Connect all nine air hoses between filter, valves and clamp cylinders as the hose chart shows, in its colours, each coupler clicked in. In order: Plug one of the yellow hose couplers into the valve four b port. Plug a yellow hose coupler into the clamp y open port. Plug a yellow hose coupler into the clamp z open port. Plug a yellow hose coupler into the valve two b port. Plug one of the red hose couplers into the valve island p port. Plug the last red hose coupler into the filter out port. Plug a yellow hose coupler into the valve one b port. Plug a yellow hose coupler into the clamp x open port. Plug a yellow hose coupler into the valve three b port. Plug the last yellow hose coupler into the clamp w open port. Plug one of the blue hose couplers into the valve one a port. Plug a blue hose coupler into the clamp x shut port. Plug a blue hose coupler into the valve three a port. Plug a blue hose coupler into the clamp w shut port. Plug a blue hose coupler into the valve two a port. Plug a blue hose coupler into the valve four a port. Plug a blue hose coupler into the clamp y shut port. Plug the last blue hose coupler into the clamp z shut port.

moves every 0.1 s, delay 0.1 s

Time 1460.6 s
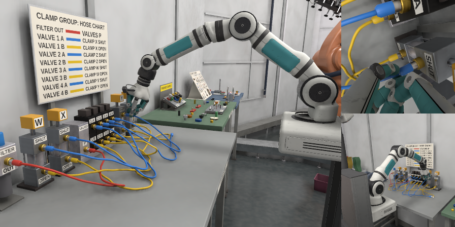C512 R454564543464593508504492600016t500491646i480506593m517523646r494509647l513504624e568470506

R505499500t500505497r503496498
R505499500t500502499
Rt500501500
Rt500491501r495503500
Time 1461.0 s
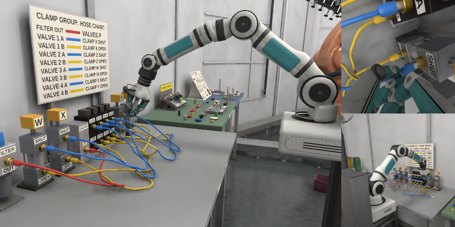C512 R455564543464593508504492600016t500492646i480506593m517523646r495511648l513504624e568470506

Rt500490501
Rr495503500
Rt500500498r498502500
Rt500504496
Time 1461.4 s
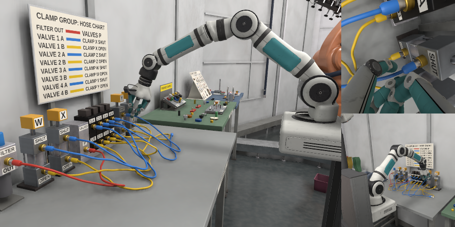C512 R456564543464593508504493600025t500483648i480506593m517523646r491513647l513504624e569470506

Rt500504497r500500499
Rt500501499
Rt500498502
Rt500497502
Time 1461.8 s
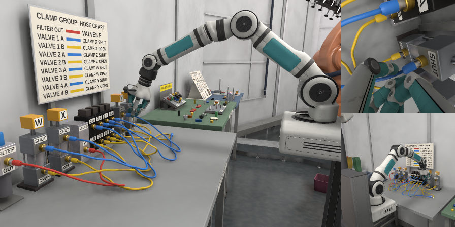C512 R456564543464593508504493600024t500484646i480506593m517523646r490513646l513504624e568470506

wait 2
R502497500
R502495500
R503491500
R504489500
R505487500
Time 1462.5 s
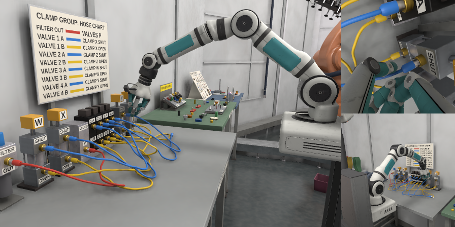C512 R456562542464593508504493600024t500484646i480506593m517523646r490513646l513504624e570468506

R505486501
R509485502
R514485503
R518486504500502499500
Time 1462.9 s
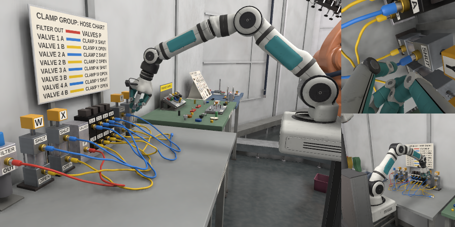C512 R459556543464593508504493600024t500484646i480506593m517523646r490513646l513504624e574464505

R521489506499505499500
R521496508499509499500
R521502510499513498500
R520507510499516498500
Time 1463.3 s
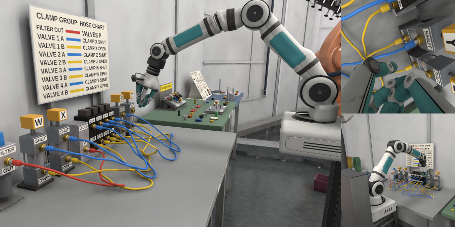C512 R468553545467594511514493599024t500484646i480506593m517523646r490513646l513504624e579460504

R520508510499517498500
R520508510499518498500
R520508510499518499500
R521508509499517499500
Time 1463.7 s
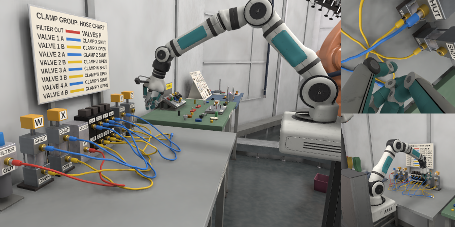C512 R476557550473595517539495592024t500484646i480506593m517523646r490513646l513504624e581458504

R521508508499517499500
R520509508499517499500
R518510508499517499500
R517513508499517499500
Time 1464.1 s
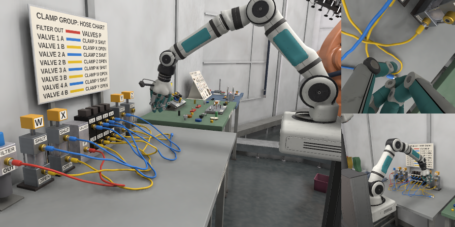C512 R484561553478595521559495581024t500484646i480506593m517523646r490513646l513504624e582457504

R516515507498517499500
R516516507498517499500
R516516507498518499500
R517515507498518499500
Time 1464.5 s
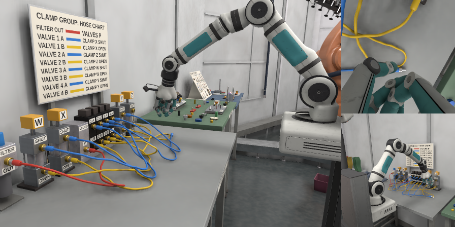C512 R491568556485596524578496562024t500484646i480506593m517523646r490513646l513504624e582458506

R517515508498517499500
R516515507499516500500
R515515505499514500500
R512515504499511499500
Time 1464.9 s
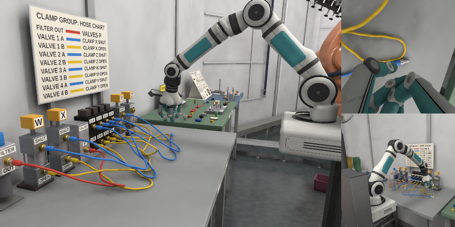C512 R498576560493597524593497537024t500484646i480506593m517523646r490513646l513504624e580460508

R508515503500507499500
R505514502500503500500
R503513501
R503510501
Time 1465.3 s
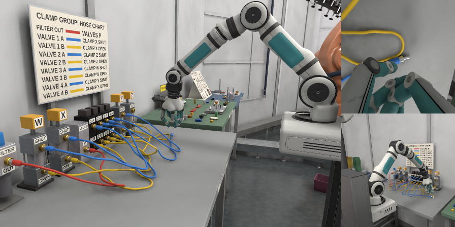C512 R501583561496597524596497529024t500484646i480506593m517523646r490513646l513504624e578462510

R502506501
hold
hold
hold
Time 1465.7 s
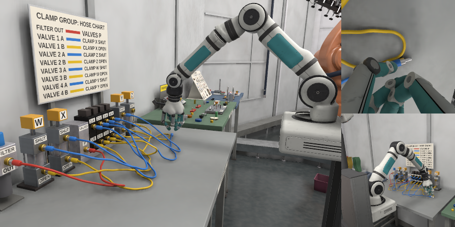C512 R502585561496597524596497529024t500484646i480506593m517523646r490513646l513504624e577463510

R501502501
R501504503
R501506505500501500500
R500507505
R500507504501501500500
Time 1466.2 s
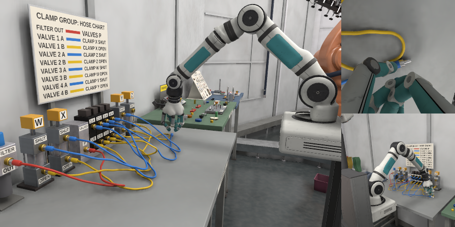C512 R502588562497597524596496528024t500484646i480506593m517523646r490513646l513504624e576465512

R500506503501501500500
R501505502
R501503501
R502502501
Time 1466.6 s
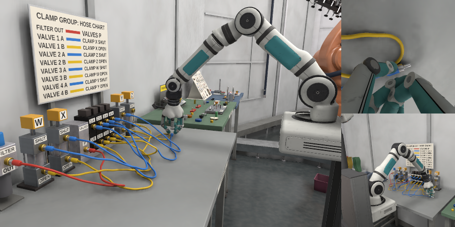C512 R501590563497597524596496527024t500484646i480506593m517523646r490513646l513504624e575466512

R502502500
R504501500
R506500500
R507499500
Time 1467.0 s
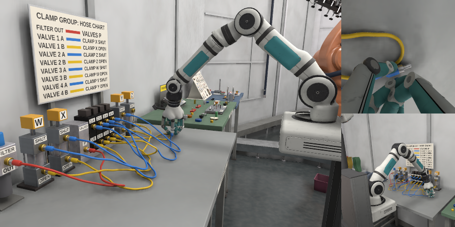C512 R502592563497597525596496527024t500484646i480506593m517523646r490513646l513504624e575466512

R507499500
R506500500
R506500500
R507500500
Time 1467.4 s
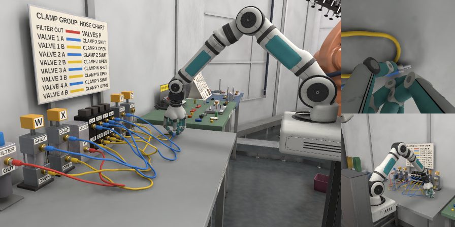C512 R505592563497597525596496527024t500484646i480506593m517523646r490513646l513504624e576465512

R507501500
R505501500t500501500
R504500500t500502500
Rt500502499
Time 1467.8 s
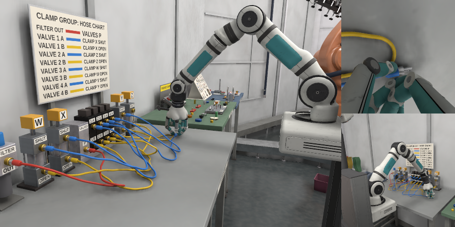C512 R507592563497597525596496527024t500485646i480506593m517523646r490513646l513504624e577464512

hold
Rt500500499
Rt500498501
Rt500487501
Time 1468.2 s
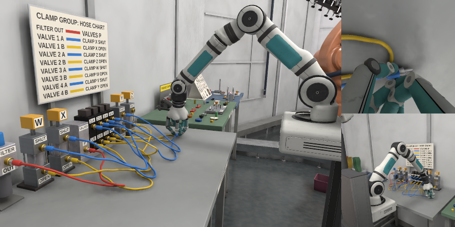C512 R507592563497597525596496527023t500486645i480506593m517523646r490513646l513504624e577464512

Rt500486500
Rt500485500
Rt500481501
Rt500479501
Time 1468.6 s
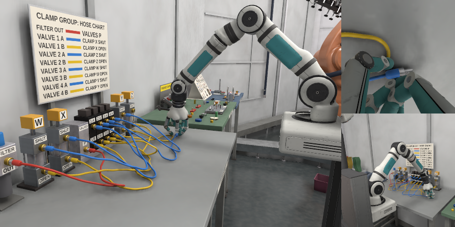C512 R507592563497597525596496527033t500471646i480506593m517523646r490513646l513504624e577464512

Rt500482501
hold
R501500500
hold
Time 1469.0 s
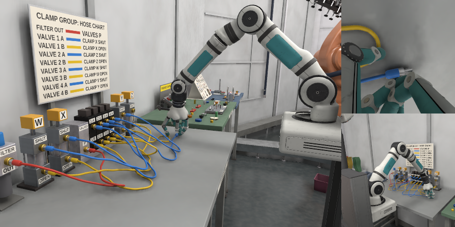C512 R507592563497597525596496527045t500453646i480506593m517523646r490513646l513504624e577464512

hold
R501498500
R501497500
R501496500
R501495499500501500500
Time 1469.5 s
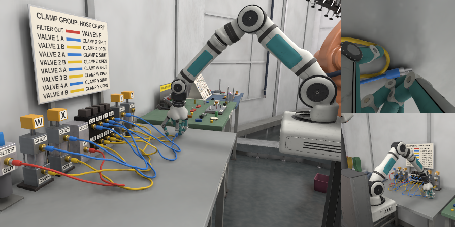C512 R507591563497597525596496527046t500451647i480506593m517523646r490513646l513504624e577464512

R501496497500503500500
R500497495500505500500
R499498494499506500500
R499499493499506500500
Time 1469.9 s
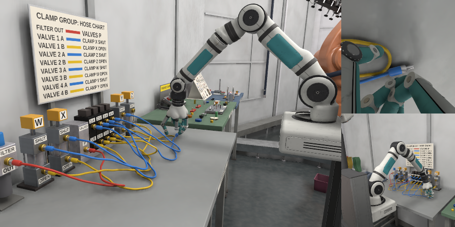C512 R507590561499597524598496521046t500451647i480506593m517523646r490513646l513504624e577463511

R499499493500506500500
R499499493500506500500
R499499494500506501500
R499499496500505501500
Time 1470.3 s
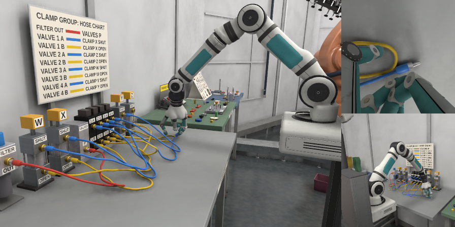C512 R506590558501597524599496513046t500451647i480506593m517523646r490513646l513504624e576464510

R500499498
hold
hold
Rt500511500
Rt500511504
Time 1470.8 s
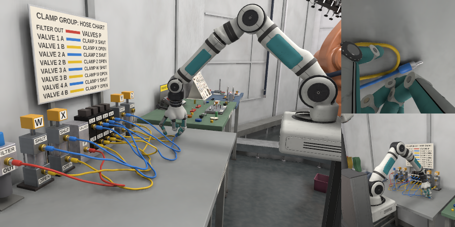C512 R505590557501597524599497510046t500451647i480506593m517523646r490513646l513504624e576464510

Rt500512504
Rt500514502
Rt500520498
Rt500519496
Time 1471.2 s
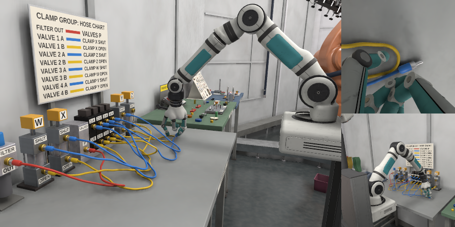C512 R505590557501597524599497510035t500468650i480506593m517523646r490513646l513504624e576464510

Rt500512497
hold
hold
R503500500
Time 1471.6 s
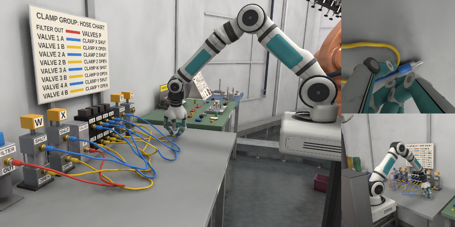C512 R505590557501597524599497510025t500484647i480506593m517523646r490513646l513504624e576464510

R504501499
R503501499
R503501500
R502502500
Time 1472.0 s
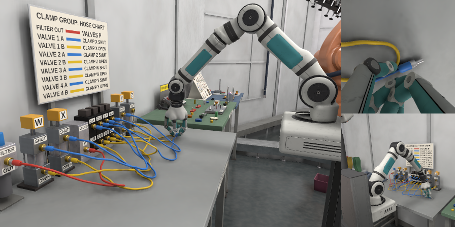C512 R506591557501597524599497510024t500484647i480506593m517523646r490513646l513504624e576464510

R502503500
hold
R501501500
hold
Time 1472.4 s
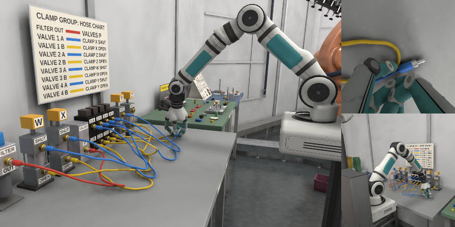C512 R507592557501597524599497510024t500484647i480506593m517523646r490513646l513504624e576464510

hold
hold
hold
R502500501
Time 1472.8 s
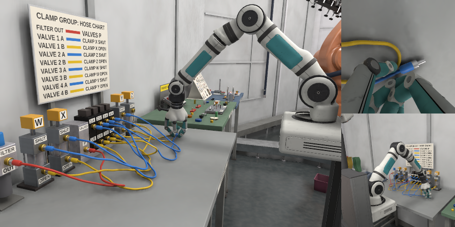C512 R506592557501597524599497510024t500484647i480506593m517523646r490513646l513504624e576464510

hold
R502501501
hold
R501500500
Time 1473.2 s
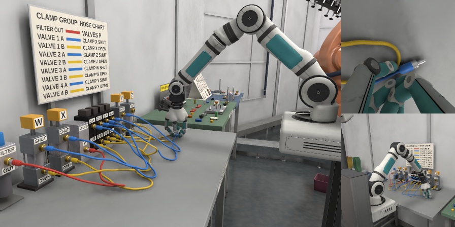C512 R507593557501597524599497510024t500484647i480506593m517523646r490513646l513504624e576464510

hold
hold
hold
hold
hold
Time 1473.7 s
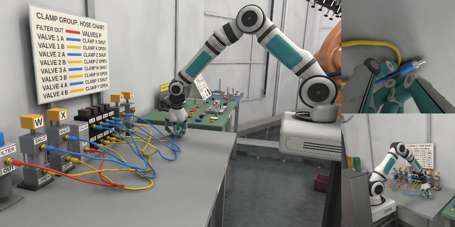C512 R507593557501597524599497510024t500484647i480506593m517523646r491513646l513504624e575464510

hold
Rt500502501r501498500
hold
Rt500502501
R501499500t500502501r502498500
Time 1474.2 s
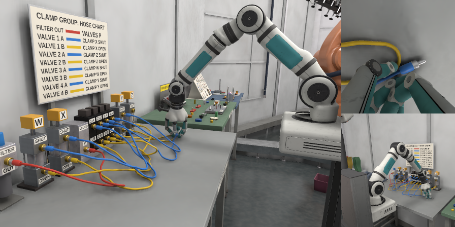C512 R507593557501597524599497510022t500486648i480506593m517523646r491511646l513504624e575464510

Rt500502501
Rt500502500r502498500
Rt500503500
Rt500505498r501498500
Rt500508496r501498500
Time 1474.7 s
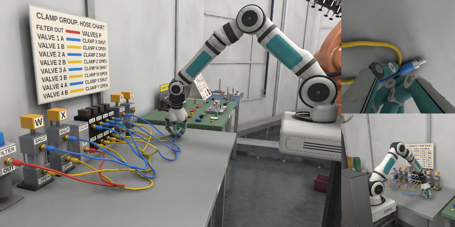C512 R506593557501597524599497510019t500488649i480506593m517523646r493510647l513504624e576464510

Rt500508496r501498500
R501499501t500504498r501498500
Rt500502499r501497499
Rt500500499r502497499
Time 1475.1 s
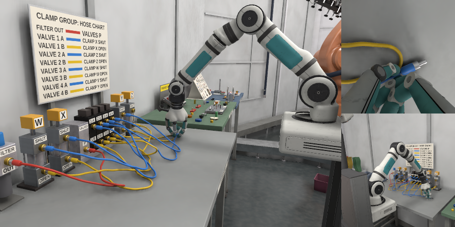C512 R507593557501597524599497510016t500491647i480506593m517523646r494509647l513504624e576464510

Rr502496498
hold
Rt500503498
hold
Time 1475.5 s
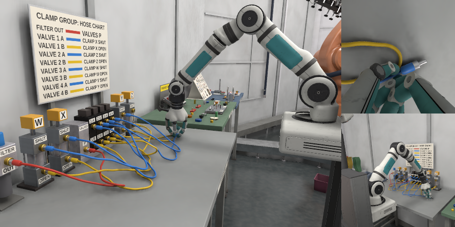C512 R507593557501597524599497510016t500490647i480506593m517523646r494508647l513504624e576464510

hold
R501498500
R501497500t500504498
R501496500
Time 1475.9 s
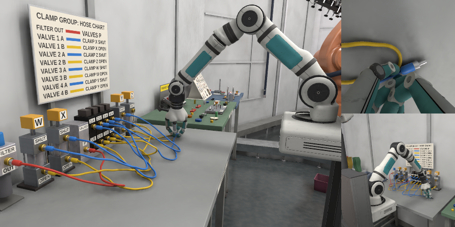C512 R507593557501597524599497510016t500490647i480506593m517523646r494508647l513504624e576464510

R501496501
R501496501
R501495500t500503498
R501495500
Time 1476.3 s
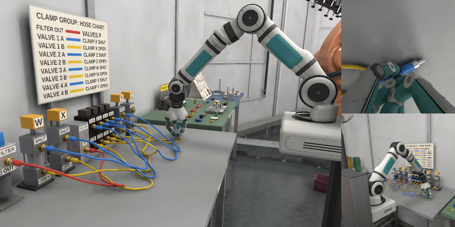C512 R506591557501597524599497510016t500490647i480506593m517523646r494508647l513504624e576464510

R501496500
R501496500t500504498
R501496500
hold
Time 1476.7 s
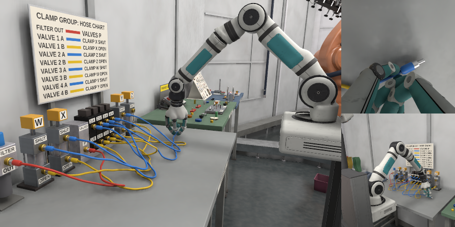C512 R506590557501597524599497510016t500490647i480506593m517523646r494508647l513504624e577463509

hold
R501498501
R501496501500499500500t500503498
R501493502500497500500
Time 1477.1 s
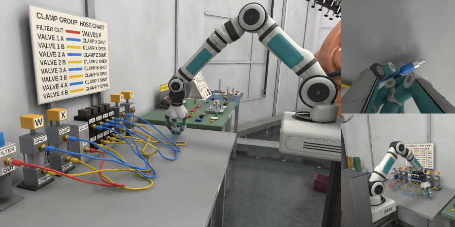C512 R506589557501597524599497510016t500490647i480506593m517523646r494508647l513504624e577463509

R500491503501496500500
R500489504501496500500t500504498
R499488504501495500500
R497487504501493500500
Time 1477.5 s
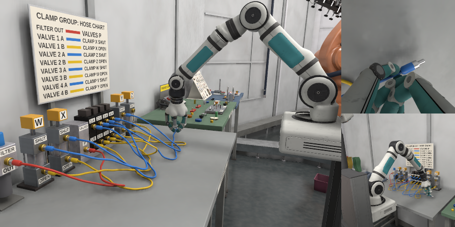C512 R506585559500597525599496516016t500490647i480506593m517523646r494508647l513504624e579461509

R495486505502491500500
R494485506502490500500
R494485505501490500500t500503498
R494486505501489500500
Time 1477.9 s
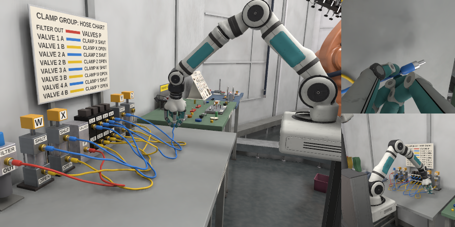C512 R503579561496596527596496529016t500490647i480506593m517523646r494508647l513504624e581459508

R494486505501489500500
R493488504501490501500t500504498
R493490503501490501500
R493491503501489500500
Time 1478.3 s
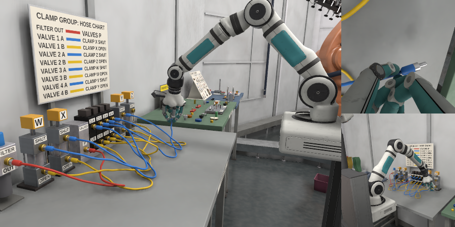C512 R500574562491596528590495544016t500490647i480506593m517523646r494508647l513504624e582458508

R493492503501489500500
R494494502500489501500
R494494502500489501500t500503498
R493493502501489500500
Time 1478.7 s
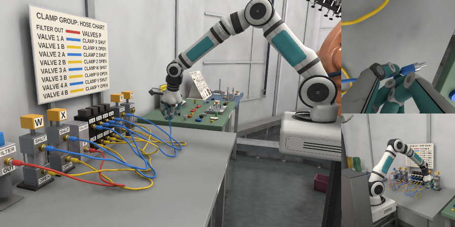C512 R496572563487595527582495557016t500490647i480506593m517523646r494508647l513504624e583458508

R493493502501489500500
R493493502500489501500t500504498
R493493502500489501500
R493494501500489500500
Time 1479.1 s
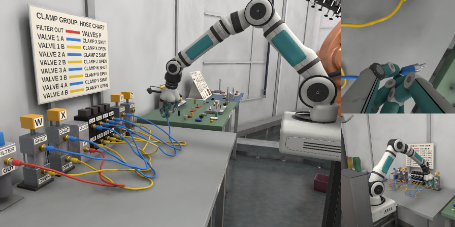C512 R492569564482595525570495572016t500490647i480506593m517523646r494508647l513504624e583458509

R493494501500489500500
R494495501500489501500
R494496501500489501500t500503498
R494497501500490500500
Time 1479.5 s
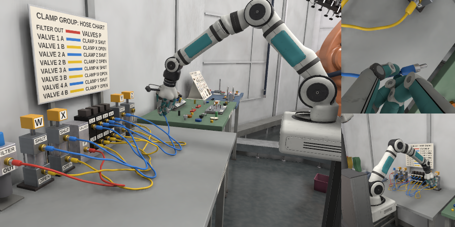C512 R489567564477595521557495582016t500490647i480506593m517523646r494508647l513504624e582459510

R494498500500490500500
R494498500500489500500t500504498
R494497500500489500500
R494497500500489501500
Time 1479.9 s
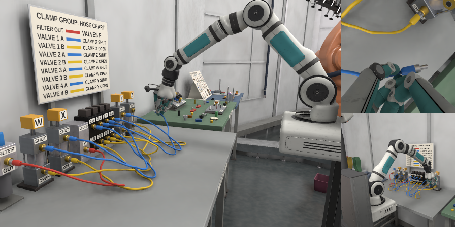C512 R485566564475595518544495590016t500490647i480506593m517523646r494508647l513504624e582460510

R494497500500489501500
R494497500500490500500
R494497500500490500500
R494498500500489500500t500503498
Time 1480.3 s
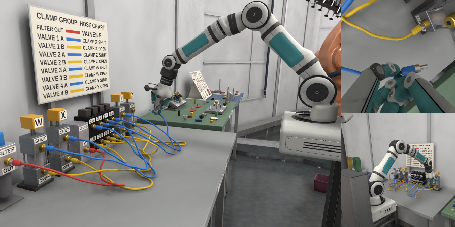C512 R482565564472595514527494596016t500490647i480506593m517523646r494508647l513504624e580461512

R495498500500490500500
R496498500500493500500
R498498500500496501500t500504498
R500498500500498501500
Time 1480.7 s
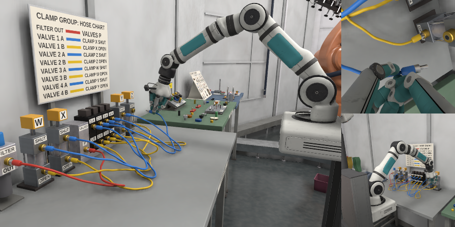C512 R479565564470595510515494599016t500490647i480506593m517523646r494508647l513504624e579463513

hold
hold
hold
R500499500500499499500
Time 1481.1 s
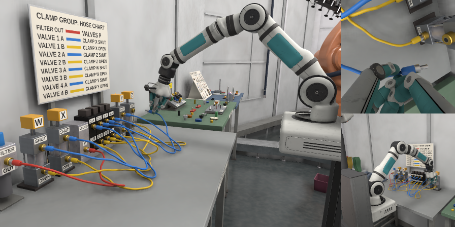C512 R479565564470595510514494599016t500490647i480506593m517523646r494508647l513504624e579463513

R498498500500497499500
R495498500499496499500
R494499500499495498500
R493498501499494498500
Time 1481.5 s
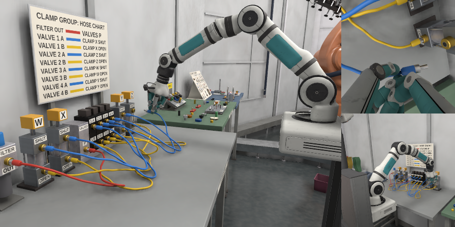C512 R477565564471595507509495599016t500490647i480506593m517523646r494508647l513504624e578464514

R493497500499493498500
R494498500500494498500
R494498500500494498500
R494499501499494498500
